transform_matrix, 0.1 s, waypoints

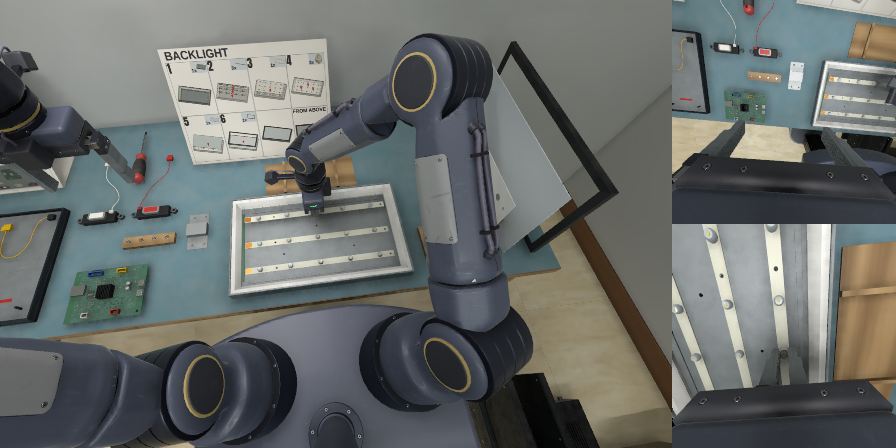R 458 -14 36, 0 0 -100, 100 -1 0, 11. L 388 340 334, 0 0 -100, 0 -100 0, 110. Base. Head -8 62. Camera 37 -8 736, 47 -7 -88, -15 -99 0
right matrix: 0.011 1.000 -0.005 0.458 1.000 -0.011 0.001 -0.014 0.000 -0.005 -1.000 0.036; gripper: 0.011
left matrix: 1.000 0.000 -0.002 0.388 0.000 -1.000 -0.001 0.340 -0.002 0.001 -1.000 0.334; gripper: 0.110
base: 0.000 0.000 0.000
head: -0.148 1.079

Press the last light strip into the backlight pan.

right matrix: 0.011 1.000 -0.001 0.458 1.000 -0.011 -0.001 -0.014 -0.001 -0.001 -1.000 0.034; gripper: 0.006
left matrix: 1.000 0.000 -0.001 0.388 0.000 -1.000 0.000 0.339 -0.001 0.000 -1.000 0.334
head: -0.134 1.066
